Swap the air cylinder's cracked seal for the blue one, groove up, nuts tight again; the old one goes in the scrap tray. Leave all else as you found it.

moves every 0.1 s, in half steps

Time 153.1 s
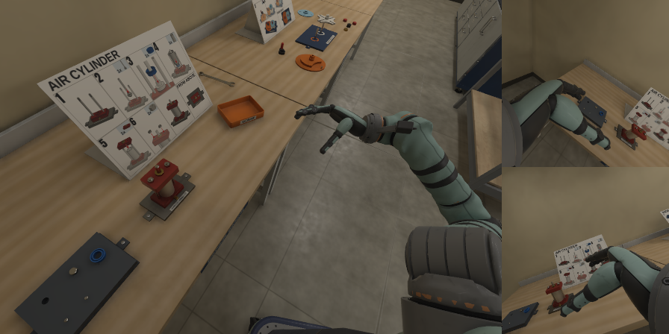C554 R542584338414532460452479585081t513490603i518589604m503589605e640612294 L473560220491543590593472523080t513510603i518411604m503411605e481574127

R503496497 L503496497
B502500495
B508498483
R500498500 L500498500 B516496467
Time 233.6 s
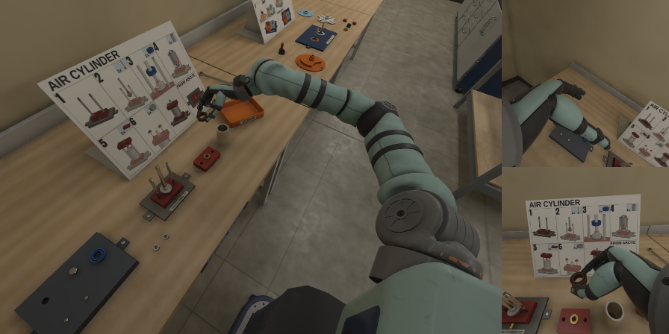C554 R478606370448569450435506576015t513520605i512557605m505537553e587587354 L434560250494543590594472520080t513510603i518411604m503411605e440568153

R542508565506536493500
R544514570506536493500
R547520576508536494500
R548528579508534494500e512506497
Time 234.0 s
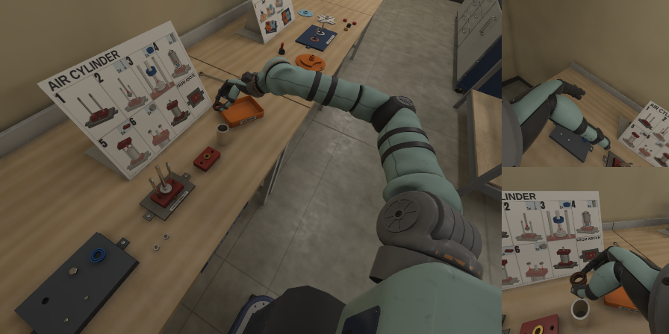C554 R489611389439574471461504592015t513520605i512557605m505537553e594582353 L434560250494543590594472520080t513510603i518411604m503411605e440568153

R547534582507532495500e507514497
R547542582505528496500
R547544582505526496500
R548548579506524493500
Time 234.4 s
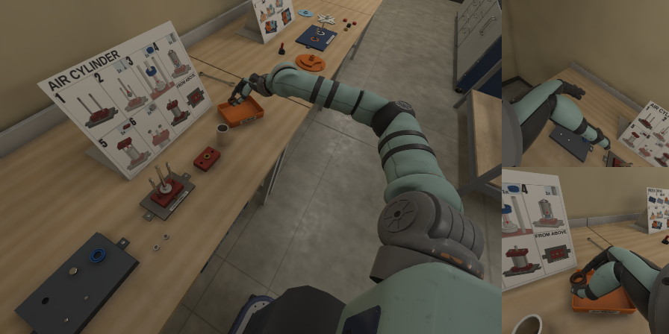C554 R500621408438577486481502598015t513520605i512557605m505537553e596584352 L434560250494543590594472520080t513510603i518411604m503411605e440568153

R544546575507524495500
R535536559505520496500
R524524540503514497500
R513510520
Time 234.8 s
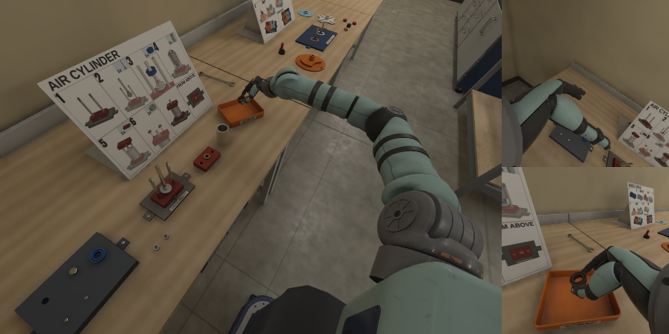C554 R507628420439579496493500600015t513520605i512557605m505537553e594589352 L434560250494543590594472520080t513510603i518411604m503411605e440568153

hold
hold
hold
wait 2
R500496496
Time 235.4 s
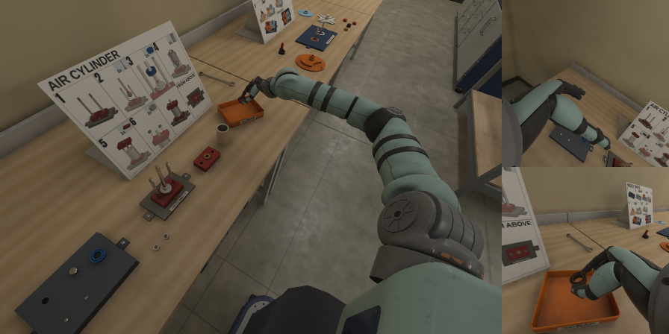C554 R507628420439579496494500600015t513520605i512557605m505537553e593589352 L434560250493543590594472520080t513510603i518411604m503411605e440568153

R500494496
hold
hold
R501500497
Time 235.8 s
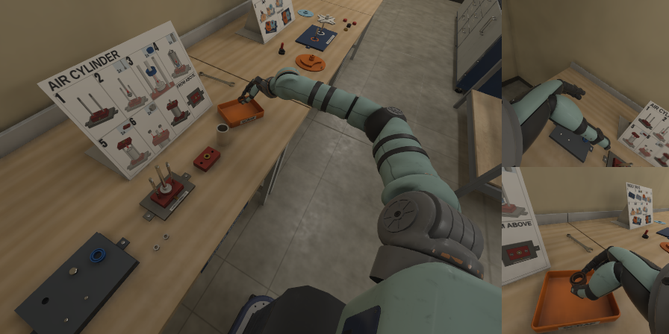C554 R507628420439579496494500600015t513520605i512557605m505537553e593589352 L434560250493543590594472520080t513510603i518411604m503411605e440568153

R498524501
R496548502
R498554501
R502548499
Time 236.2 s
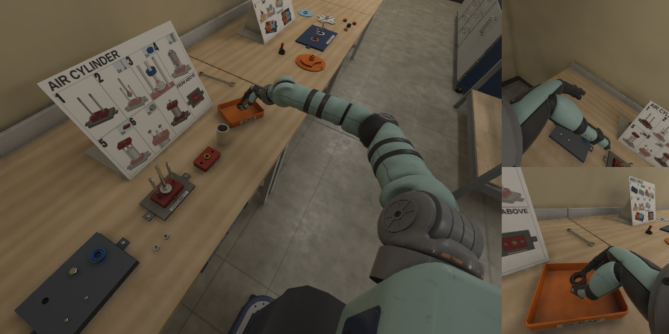C554 R506637421439579496494500600015t513520605i512557605m505537553e591595351 L434560250494543590594472520080t513510603i518411604m503411605e440568153

R501536497
R501522497
R501508497
hold
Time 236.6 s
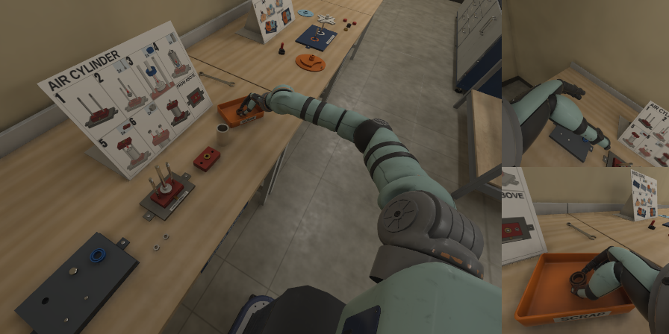C554 R506643421439579496494500600015t513520605i512557605m505537553e590598350 L434560250493543590594472520080t513510603i518411604m503411605e440568153

hold
Rt500510498i502492499
Rt500506499i501495499
Rt500502500i500498500
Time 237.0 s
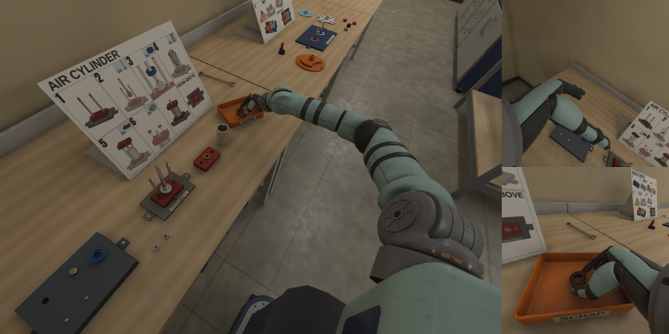C554 R506644421439579496494500600015t513520605i513557605m505537553e590598350 L434560250493543590594472520080t513510603i518411604m503411605e440568153

Rt500499500i499500500
Rt500499500i499501500
Rt500498500i500501500
Rt500498500i500502500
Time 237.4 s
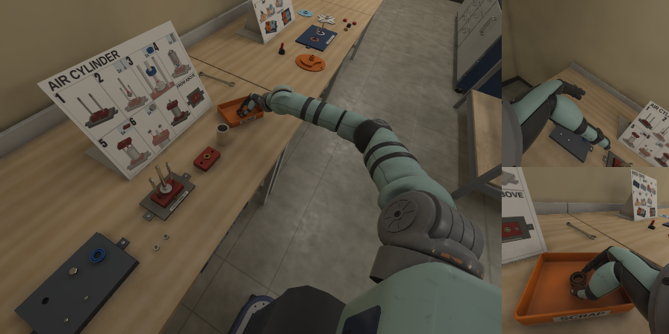C554 R506644421439579496494500600018t512518605i512559605m505537553e590598350 L434560250493543590594472520080t513510603i518411604m503411605e440568153

Rt500494500i500505500m500500501
Rt500493500i500508500m500499505
Rt500495500m500500505
Rm500500505
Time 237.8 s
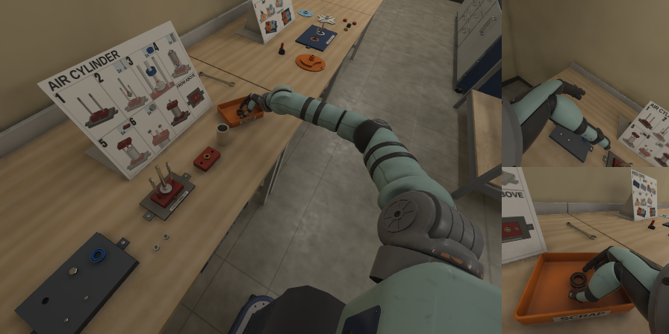C554 R506644421439579496494500600027t512512605i512566606m505537557e590598350 L434560250493543590594472520080t513510603i518411604m503411605e440568153

Rm500500505
hold
hold
Rm500500501
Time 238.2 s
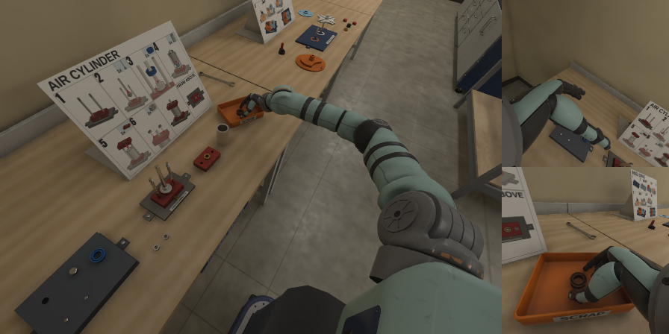C554 R506644421439579496494500600029t512511605i512567605m505536562e590598350 L434560250493543590594472520080t513510603i518411604m503411605e440568153

R501490497t500501500i500499500
R501464497
R499436494
R495418478
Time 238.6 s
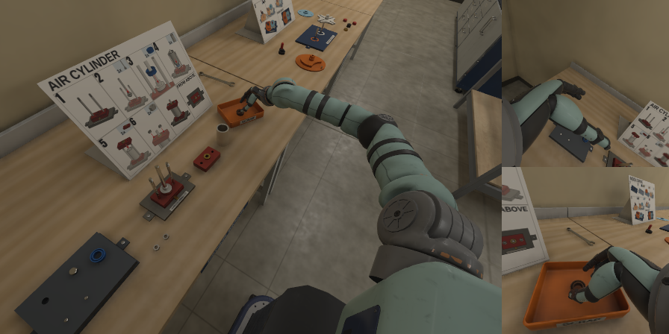C554 R506635420439579496494500600028t512512605i512567606m505536562e591594351 L434560250493543590594472520080t513510603i518411604m503411605e440568153

R488412459
R480416441
R475424428
R471432421
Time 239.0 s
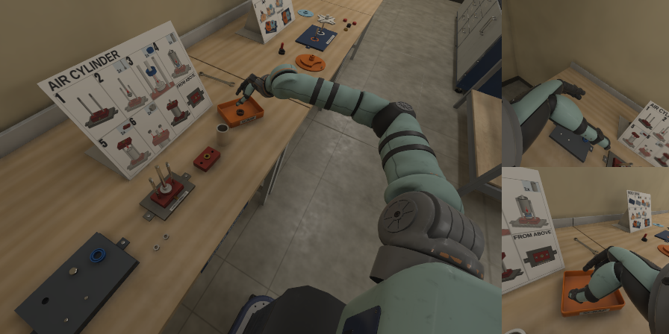C554 R501618407439579497494499600027t512512605i512566606m505536562e596585352 L434560250493543590594472520080t513510603i518411604m503411605e440568153

R469434420
R467440416
R465450411
R461460408
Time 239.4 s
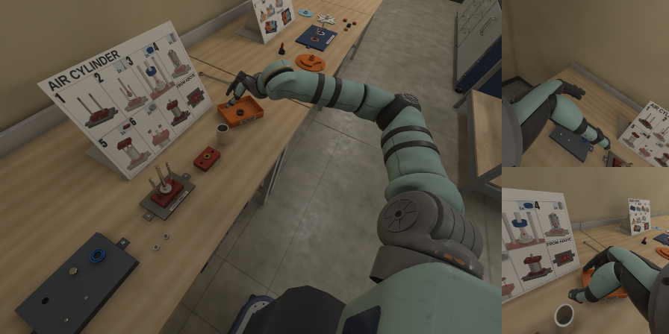C554 R493607389439579497494499600027t512512605i512566606m505536562e595580352 L434560250493543590594472520080t513510603i518411604m503411605e440568153

R459468407
R456478406
R453486405
R454490407
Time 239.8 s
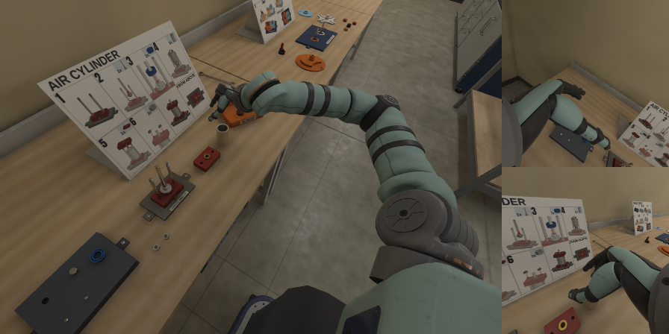C554 R483603369439579497494499600027t512512605i512566606m505536562e586583354 L434560250493543590594472520080t513510603i518411604m503411605e440568153

R456494406
R455494404
R453494405
R454494407
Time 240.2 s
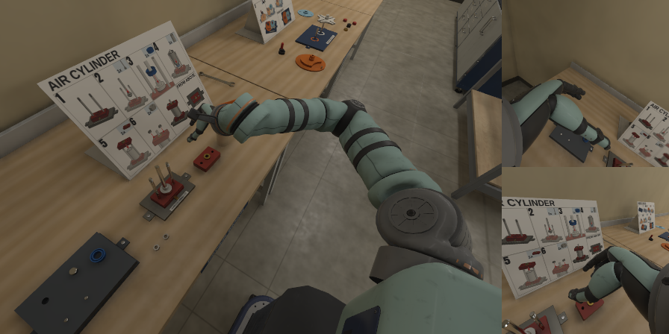C554 R473603351438579497494500600027t512512605i512566606m505536562e569588355 L434560250493543590594472520080t513510603i518411604m503411605e440568153

R456494406
R458494409
R457494414e397572451
R457494414e384646401
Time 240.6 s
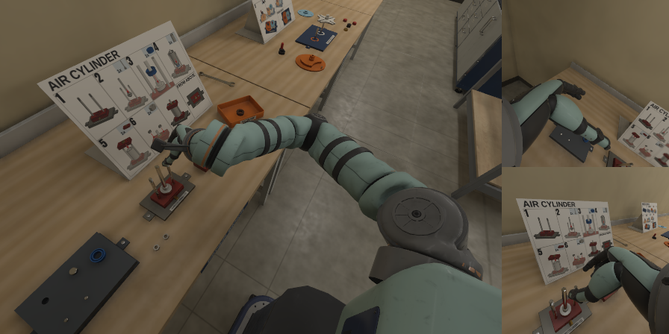C554 R462602329439579496493500600027t512512605i512566606m505536562e548596349 L434560250493543590594472520080t513510603i518411604m503411605e440568153

R457500414498498501500e389650363
R456508415499494503500e420598378
R455518413499486507500e454554415
R457530423496478511500e484528459
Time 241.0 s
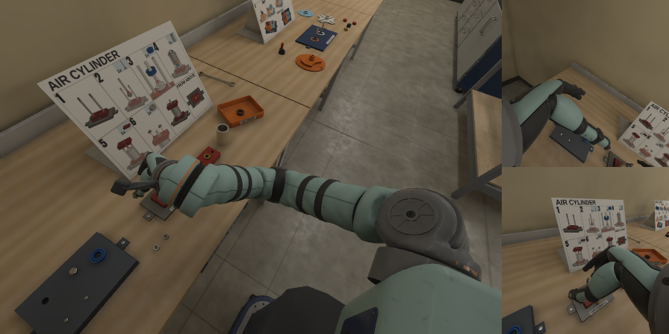C554 R451605310437577490485501599027t512512605i512566606m505536562e529619324 L434560250494543590594472520080t513510603i518411604m503411605e440568153

R462536438494472511500e507512497
R464540454495468513500
R469542465493466514500
R473544475492466512500
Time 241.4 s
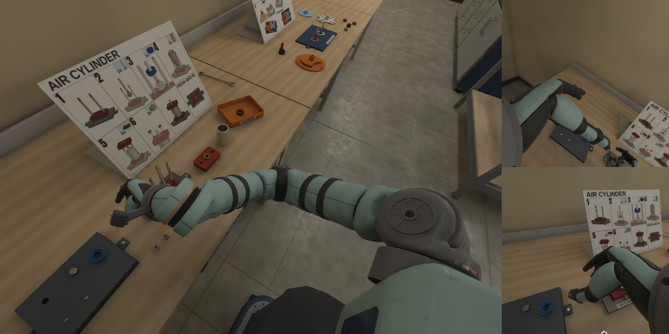C554 R442614299435571472463503593027t512512605i512566606m505536562e532620326 L434560250494543590594472520080t513510603i518411604m503411605e440568153

R476542480492466512500
R477542484493466514500
R478544486493466514500e532500523
R479544487492468512500e526498519
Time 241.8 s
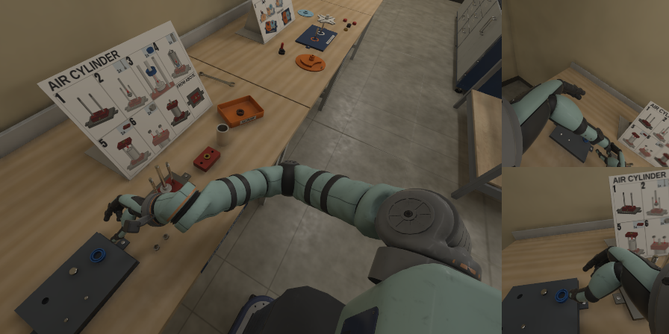C554 R436624294439563453441503581027t512512605i512566606m505536562e538620330 L434560250493543590594472520080t513510603i518411604m503411605e440568153

R480542489492468512500e520498515
R482540488493468514500
R483536490494472511500
R490522498497482508500
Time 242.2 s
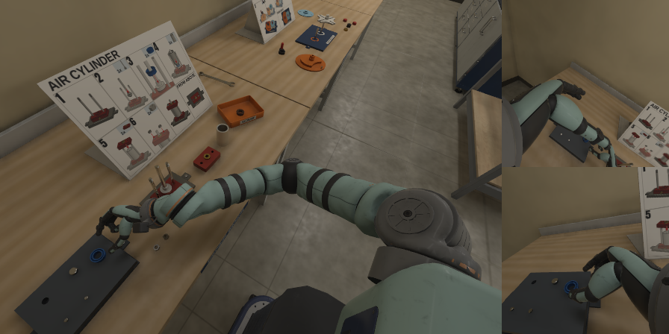C554 R432632290446557438425501566027t512512605i512566606m505536562e541620332 L434560250494543590594472520080t513510603i518411604m503411605e440568153

R499506503498492505500
hold
hold
hold
hold
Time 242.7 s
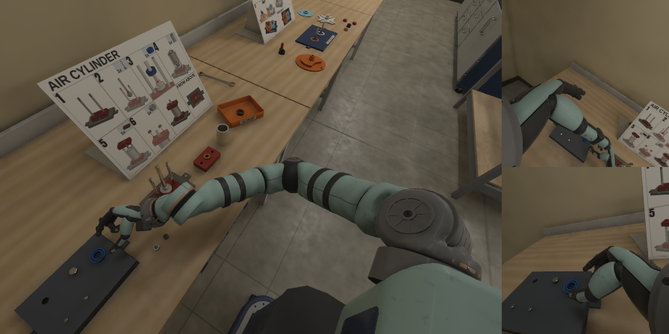C554 R432632291446555437424500565027t512512605i512566606m505536562e541620333 L434560250494543590594472520080t513510603i518411604m503411605e440568153

R503498501
R503498503
R503498503
hold
hold
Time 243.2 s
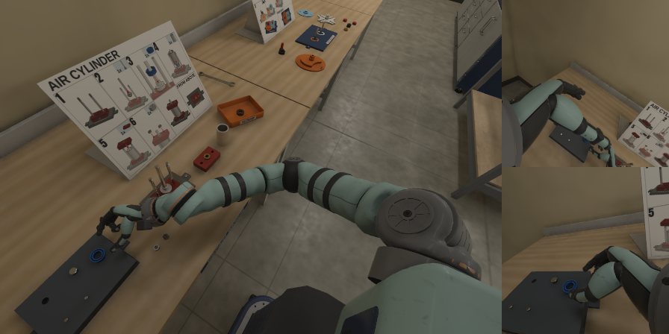C554 R432633291446555437424500565027t512512605i512566606m505536562e542620333 L434560250494543590594472520080t513510603i518411604m503411605e440568153

R492512488t500501500
R485526476501500497500
R485526476
R488518483500500500500
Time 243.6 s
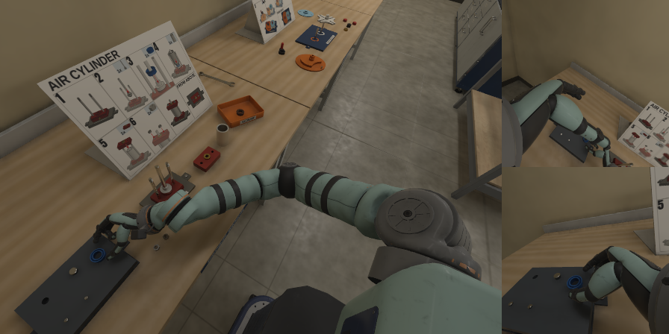C554 R429637288447556437424500564027t512512605i512566606m505536562e539622329 L434560250493543590594472520080t513510603i518411604m503411605e440568153

R492514488
R495512489
R497506493
hold
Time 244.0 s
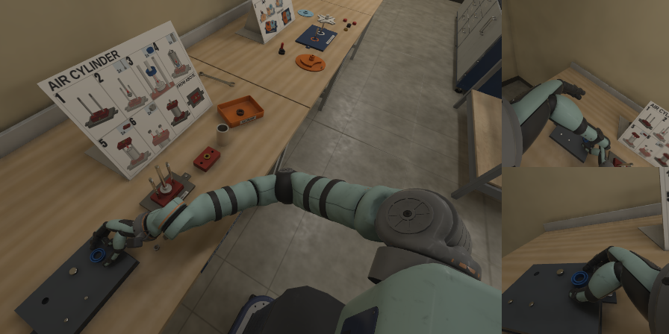C554 R427640285447556436423500564026t513512605i512566605m505536562e537624326 L434560250494543590594472520080t513510603i518411604m503411605e440568153

Ri500499500
Rt500503500i500496500
Rt500508500i500491500
Rt500503500i500496500
Rt500506499i501494499
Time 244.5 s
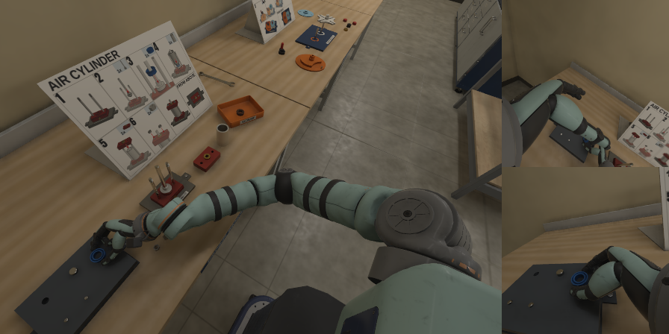C554 R427640285447556437424500564020t513517605i513561606m505536562e537624326 L434560250494543590594472520080t513510603i518411604m503411605e440568153

Rt500511498i501489498m500500497
Rt500512497i501488497
R503494501t500507499i501493499
R503480501t500504499i500496499m500500497
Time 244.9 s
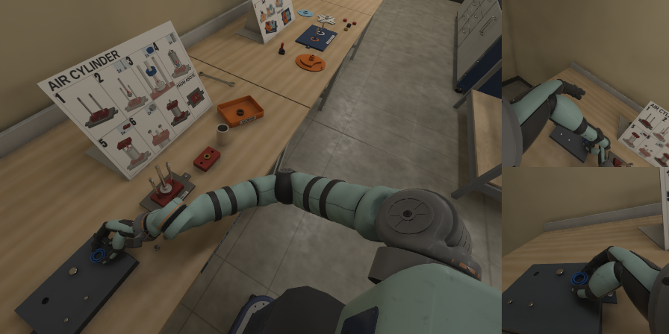C554 R427640285447556437424500564015t513520604i513558605m505536559e537624326 L434560250494543590594472520080t513510603i518411604m503411605e440568153

R503460501
R503432501i500496499e485466520
R506408504m500500499
R515400520
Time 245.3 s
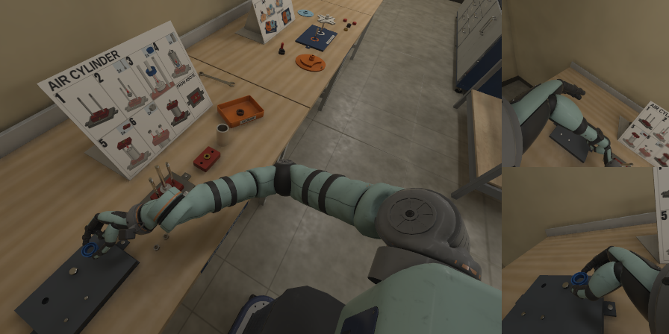C554 R428627286447556437424500565016t513519604i513558605m505537557e535618330 L434560250494543590594472520080t513510603i518411604m503411605e440568153

R528406538
R539424559t500506499i501494499m500501499
R548442575t500507499i501493499m500501498
R555460585t500508498i501492498e565454559
